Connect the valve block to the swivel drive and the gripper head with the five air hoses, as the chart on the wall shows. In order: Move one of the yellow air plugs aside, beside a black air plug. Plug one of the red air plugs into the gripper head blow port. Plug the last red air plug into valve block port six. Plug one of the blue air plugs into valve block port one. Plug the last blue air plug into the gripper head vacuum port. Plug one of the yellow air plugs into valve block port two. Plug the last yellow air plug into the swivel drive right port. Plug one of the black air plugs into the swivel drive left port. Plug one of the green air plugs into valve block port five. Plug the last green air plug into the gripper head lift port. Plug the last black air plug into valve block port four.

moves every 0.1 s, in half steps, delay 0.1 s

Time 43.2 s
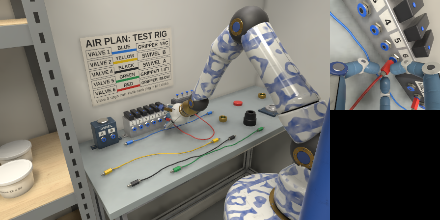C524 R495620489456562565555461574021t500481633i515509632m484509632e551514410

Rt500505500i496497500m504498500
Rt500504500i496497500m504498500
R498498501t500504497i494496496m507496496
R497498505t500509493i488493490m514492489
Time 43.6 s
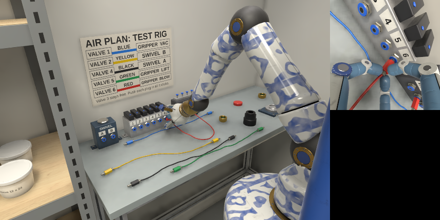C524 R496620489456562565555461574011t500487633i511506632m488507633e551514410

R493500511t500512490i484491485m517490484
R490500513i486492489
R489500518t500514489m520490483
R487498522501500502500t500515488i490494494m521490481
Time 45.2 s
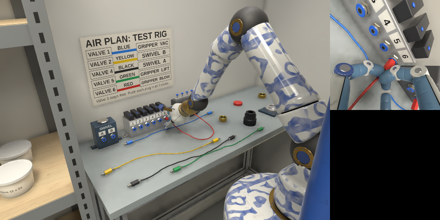C524 R495620489456562565555461574000t500489633i498500624m490507634e551515410

R502498499i507503507m505495496
Rt500504498
hold
Rt500504498m504496497
Rt500503498i506503506
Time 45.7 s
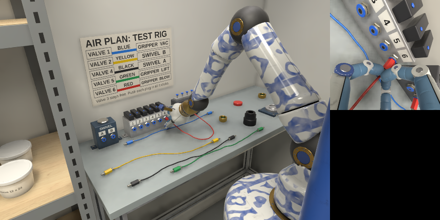C524 R495620489456562565555461574000t500489634i500501626m490508635e551514410

hold
Rt500502498i507503506m502496497
Rt500496498i512506506m497499497
Rt500490498i518509506m492503497
Rt500488499i517509504m490504498
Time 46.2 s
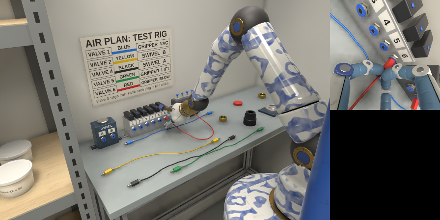C524 R495620489456562565555461574004t500488634i504503628m490507634e551514410

Rt500492500
Rt500496500i505503501
Rm498501501
hold
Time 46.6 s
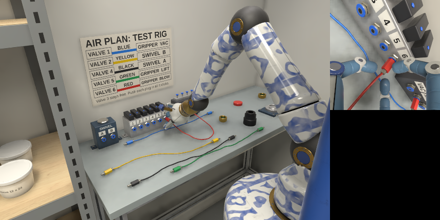C524 R495620489456562565555461574031t500477633i520511633m480511632e551515410

R502498499
R502496496
R503490495499500498500
R505484490495500497500
R511472485485500492500
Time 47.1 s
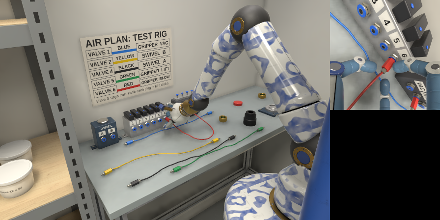C524 R496619488456562565555461574031t500476633i520511633m479511633e551514409

R516462479476500484500
R504462468473492481500
R477472454477478483500
R459486451483464486500
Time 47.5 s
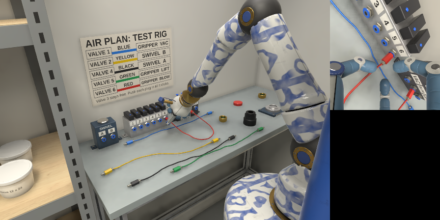C524 R498612483461574555550467580031t500476633i520512633m479511633e555508403

R445496457489454491500
R440502467493448495500
R439502471496444498500
R440502472498444501500
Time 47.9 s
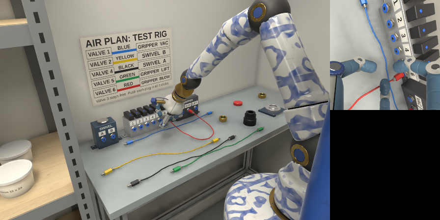C524 R487611474454581536521471593031t500476633i520512633m479511633e562509408

R441504471500444503500
R437508472500444503500
R430512470500444503500
R431522474500456503500
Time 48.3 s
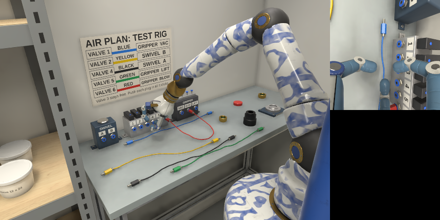C524 R474612467444582515483471594031t500476633i520512633m479511633e568518420

R438534482500474500500
R457532489500490500500
R480518496
hold
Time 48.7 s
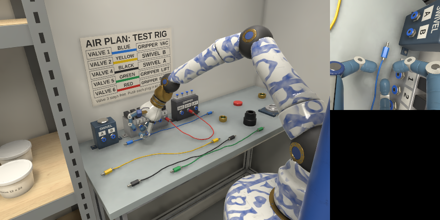C524 R462618462443582502463471588031t500476633i520512633m479511633e562528427

hold
hold
hold
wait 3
R492518499500498500500
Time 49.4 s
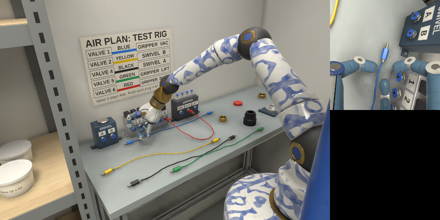C524 R461619462442582503463471588031t500476633i520512633m479511633e562529428

R483538499
R477542498
R476534499
R476522499
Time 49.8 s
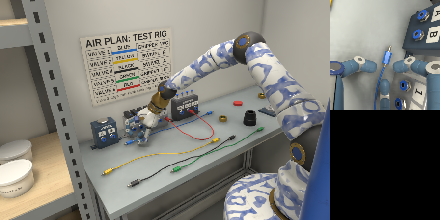C524 R458625462442582502462471588031t500476633i520512633m479511633e558533429

R476516502
R477512501
R479510500
hold
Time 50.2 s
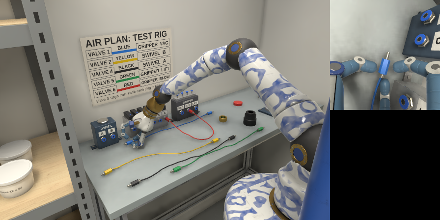C524 R453629462442582502462471588031t500476633i520512633m480512633e553537430

hold
hold
Rt500506500i495497500m504498500
hold
R497506500500500503500m504497500
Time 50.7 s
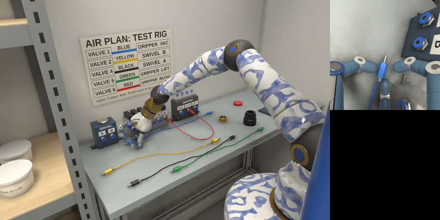C524 R452629462442582502462471588029t500478632i520511633m481511633e552538430

Rt500503501i495497500m504497500
R500504500t500503501m504497500
Rt500503500m504497500
Rt500502498i496498497m504497497
